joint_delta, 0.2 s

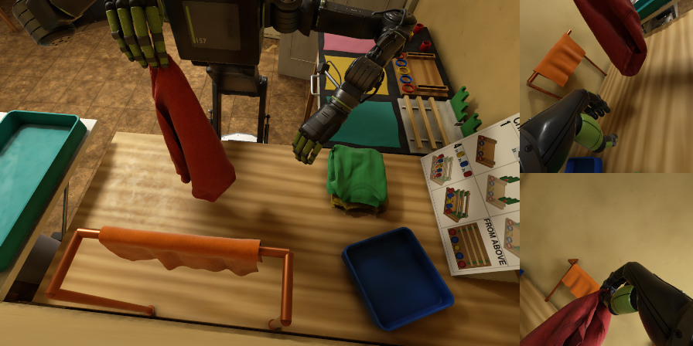R joints 105 22 -59 108 50 -87 59, 495 19 530, 53 20 -82, 77 30 57, 0, tips 16 47 121, 21 59 126, 4 54 124, -12 51 121, -28 53 109. L joints 72 84 -65 114 102 -55 -23, 444 316 244, 15 -3 -99, -66 74 -12, 42, tips 15 -18 124, 21 -75 125, 4 -76 125, -13 -76 122, -28 -78 110. Torso joints 438. Base. Camera 872 235 812, -51 -6 -86, -12 99 0

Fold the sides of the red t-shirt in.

R489498493486487519491501t503519490i499481492m500494497r500500500l500501500 L525472496580382489630505t500503500i500497500m500497500r500497500l500497500 T505 B500500500
